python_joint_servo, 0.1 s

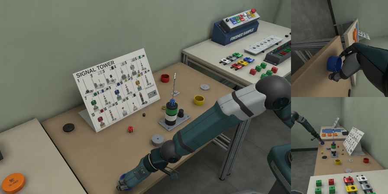R joints 9 40 97 -6 -49, 721 -116 28, 28 -50 -82, 88 48 0, 46, tips 15 5 125, 15 89 125, 6 43 74. Torso joints 480. Base. Camera 769 405 827, -17 -78 -61, -98 22 1
arm.servo_j([0.150, 0.694, 1.692, -0.104, -0.862])
arm.gripper.move(0.046)
arm.move_thumb(0.015, 0.005, 0.125)
arm.move_index(0.015, 0.089, 0.125)
arm.move_middle(0.006, 0.043, 0.074)
torso.move(0.480)
base.move(0.000, 0.000, 0.000)

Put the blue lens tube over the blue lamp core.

arm.gripper.move(0.041)
arm.move_thumb(0.015, 0.008, 0.125)
arm.move_index(0.015, 0.084, 0.125)
arm.move_middle(0.006, 0.043, 0.073)
